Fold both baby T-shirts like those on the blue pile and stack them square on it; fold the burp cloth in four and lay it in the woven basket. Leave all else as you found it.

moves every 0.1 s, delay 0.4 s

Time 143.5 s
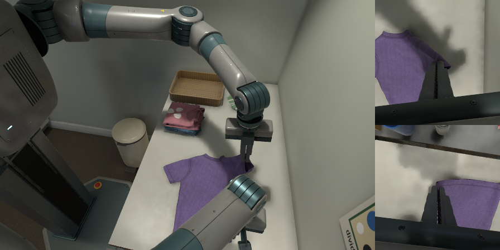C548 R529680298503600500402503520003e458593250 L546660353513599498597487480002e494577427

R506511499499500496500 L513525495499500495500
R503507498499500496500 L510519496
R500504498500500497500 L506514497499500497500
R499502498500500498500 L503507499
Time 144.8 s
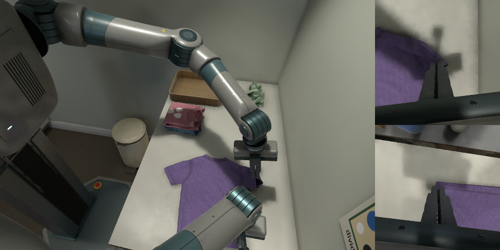C548 R535691297512599498403512520003e458599254 L558679348522597495595478480002e493590417

R495496500499500493500 L471491502499500498500
R494496500498500492500 L469495503499500497500
R494496501498500492500 L468498503499500497500
R493496501498500492500 L469500504499500496500
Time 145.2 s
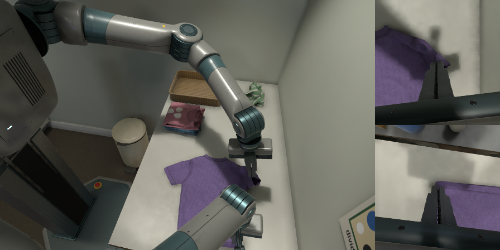C548 R534690297516599497403517520003e457599252 L553676349524597495595476480002e493588421

R493496501498500491500 L469501505499499496500
R492497500498500490500e493501489 L469502506499500496500e498502514
R492498500498500490500e493502489 L469504505499500496500e497503512
R492500501498500490500e493504491 L469506504499500496500e497506509
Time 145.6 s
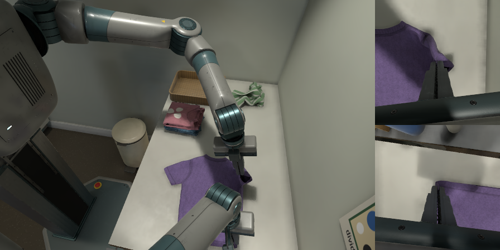C548 R532689297526596494405526519003e454599247 L542675350528596494594472481002e492586429

R493501501498500490500 L470509503499500496500
R493502501498500490500 L472511503499500496500
R493501501498500491500 L475513503499500496500
R494502501499500491500 L477515503500500496500
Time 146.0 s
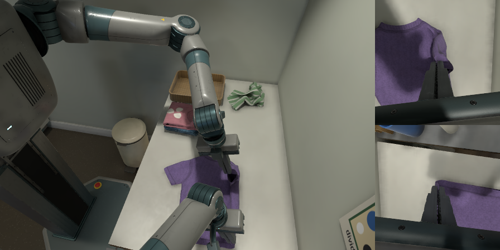C548 R530689298537592492409538518003e452599243 L531676351533594493592466481002e491587435

R494503502499500492500 L480517503500500497500
R495504502499500493500 L482518503500500497500
R495503501499500495500 L485519502
R496503501499500496500 L488517502499500498500
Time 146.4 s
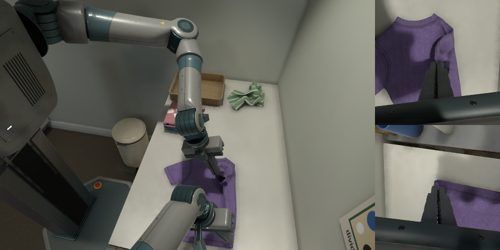C548 R528689298548587490414549517003e449602240 L521681352538592492591462482002e490591438

R497502500 L492513501
L495507501
R499500500500500499500 L497503501
hold
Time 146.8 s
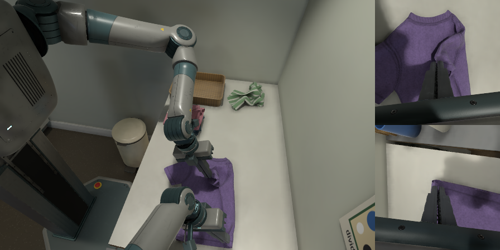C548 R526691298554583489419556517003e446605239 L515687353540591492589459482002e488597439

R499499500
hold
hold
hold
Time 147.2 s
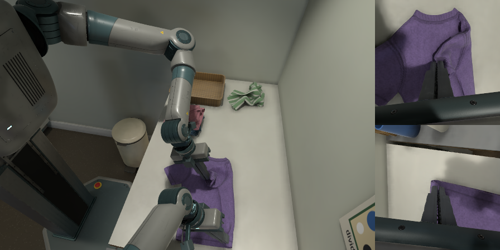C548 R526692298556582489420557516003e446606239 L514690354541591492589458482002e487600439

L500499500
R500499500
L500499500
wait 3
R497498500 L498499501
R495498501 L497499502
R494498502 L495499502
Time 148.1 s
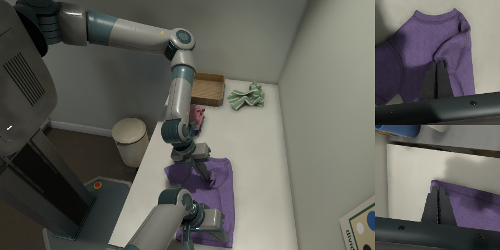C548 R526692298556582489420557517003e445607238 L514690354541591492589458482002e487600439

R495499502500500500515 L495499502500500500515
R497498502500500500505 L497498501500500500506
R499497500500500500504 L499498500500500499497
R501497500 L500498500
R502497499500500500505 L500497500500500500505
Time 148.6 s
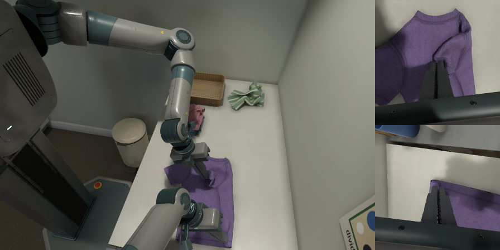C548 R525691299556582489420557517003e445607238 L513690354541591492589458482005e487600440

R501495499 L500495500e503493497
R499493500500500500503 L499492500500500501503e503492498
R495488501500500502500 L496487500501500501500
R492483502500500503503 L493483501501500502503
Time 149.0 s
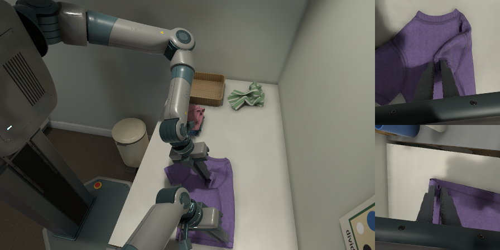C548 R525691299556582489420557517018e445606238 L513690354542591492589458482020e487600440

R488481503501500505500 L491481502501500503500
R485484503501500506500 L489484503501500505500
R480488503502500508500 L484489504501500506500
R476492503502500511503 L479493505502500508504
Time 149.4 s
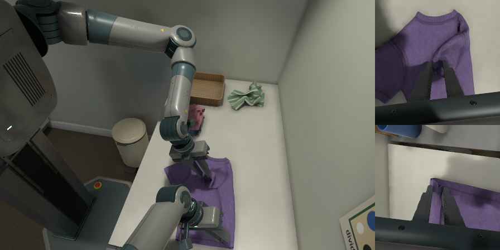C548 R524688299555583489419556517024e446605238 L512687354540591492589459482026e488598440

R471494501503500514500e502486495 L473495506502500509500
R467493502503500516500 L469495507502500511500
R466494503503500516500 L466497508502500511500
R465497505503500516500 L465498508502500511500e500496502
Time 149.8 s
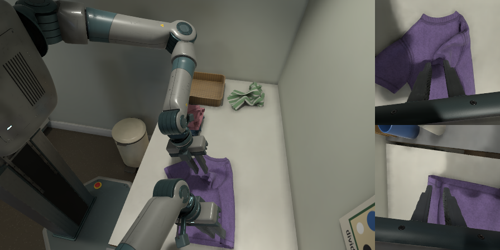C548 R519683300548587490415549518027e446601236 L508682355535593493592464482030e488594441

R467500505503500515500 L465501509503500511500
R468503504503500515504 L466503509503500511505
R469506503503500514500 L467508509502500510500
R471508503502500512497 L469510508502500509500
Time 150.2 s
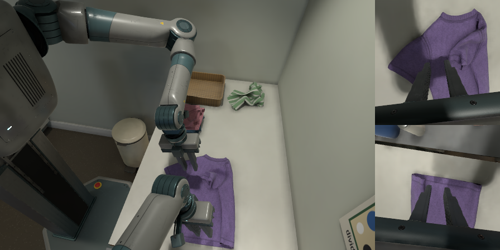C548 R507681300531595494407531519027e446596233 L497681358522597495595477481030e488593442

R477510503502500509500 L473511506501500506497
R482511503501500506500 L478511505501500504500
R487513502 L483513504
R490515502500500502500 L487514504
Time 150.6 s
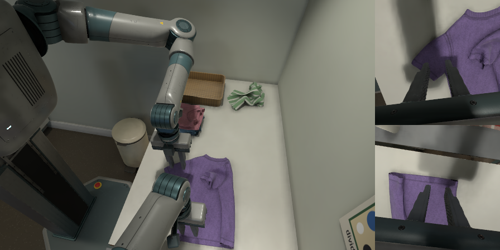C548 R496683302513599497403513520031e446595232 L485683361510599498598490480035e488593443

R494513501 L491513502
R497510501 L495510501
R498505501 L498506501
hold
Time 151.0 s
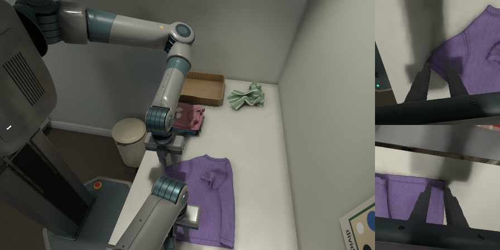C548 R490687303506600499402506520028e445598232 L478687363505600499598495480032e487597444

R499500500
L499499500
hold
hold
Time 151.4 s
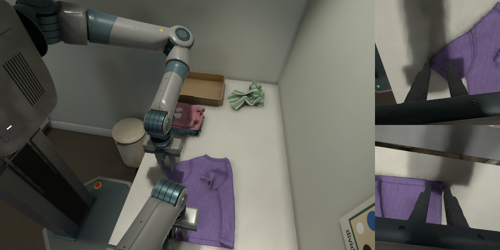C548 R489691303505600499402506520028e444600233 L476691363505600499598495480032e486600444

R499502500 L498502500
R499504500 L498504501
R498506500 L497506501
R498506500 L498506501
R499505500 L498505501
R499503500 L499503500
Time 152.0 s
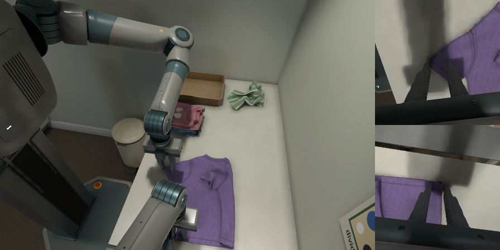C548 R489692303505600499402506520028e444600233 L476691363505600499598495480032e486600444

R499502500 L499502500
R499502500 L499502500
R499502500 L499502500
R500502500500500500494 L499502500500500500492
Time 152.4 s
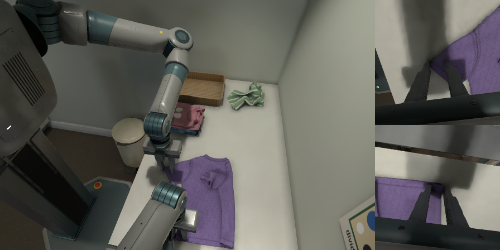C548 R489694303505600499402505520028e444602233 L475694363505600499598495480032e485602444

R500502500 L500502500
R501503500500500500494 L501501500500500500490
R502502500 L503501499
R502502499500500501494 L504501499
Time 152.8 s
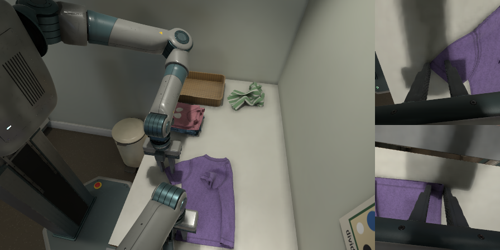C548 R488695303505600499402506520027e444602234 L475694363505600499598495480032e485602444

R503502499 L504501499500500499490
R503502499500500500497 L504501500500500499490
R502501499 L504501500500500499492
R502501499501500500495 L504501500500500500494
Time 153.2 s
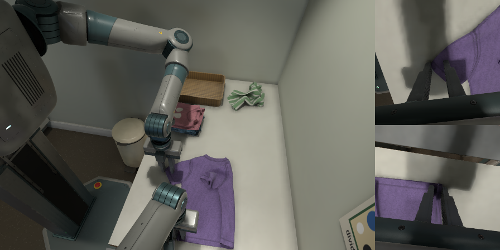C548 R489695303506600499402506520010e444603234 L476694363505600500598495480022e485602443

L503501499
R502501499 L503501499500500500495
hold
hold
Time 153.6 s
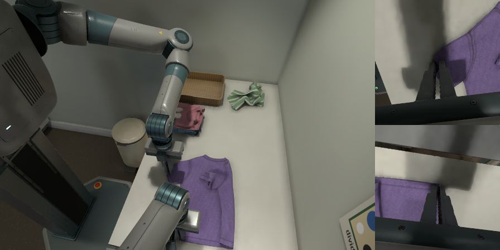C548 R490695302505600499402506520002e444602234 L477694363505600499598495480003e485602443

hold
hold
R500500500 L502498500
R501499499500500501500 L505494500
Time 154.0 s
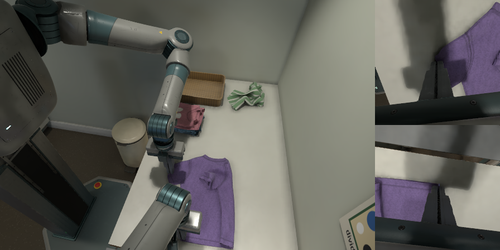C548 R491695302505600499402505520002e444602234 L478694362505600500598495480002e485602443

R501497499500500502500 L511488499500500501500
R501495500500500503500 L515482499500500502500
R502492500501500504500 L519478498500500503500
R503491500501500505500 L520477498500500503500
R504491499501500506500 L522479497501500504500
R505492498501500507500 L525480496501500504500
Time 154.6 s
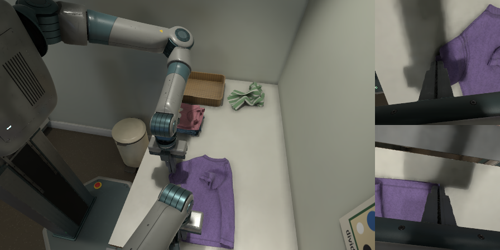C548 R491695302503600499402504520002e444602234 L481692362504600500598496480002e486600443

R506493499501500508500 L526481496501500505500
R508493499502499509500 L527482496501500505500
R509493499502500510500 L528484496501500506500
R509494498502500510500 L529487496501500506500
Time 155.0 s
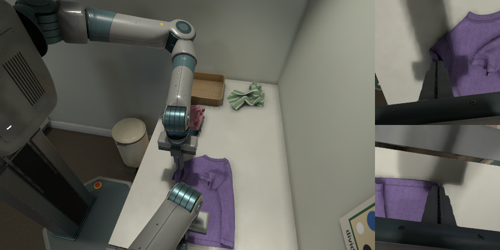C548 R493692302497600500402497520002e446600236 L489684361500600500598500480002e488594443

R509496498502500510500 L529491496501500506500
R509498499502500510500 L529496496501500506500
R509499500502500510500 L528500495502500506500
R508500499502500510500 L529503493502500506500e504502472
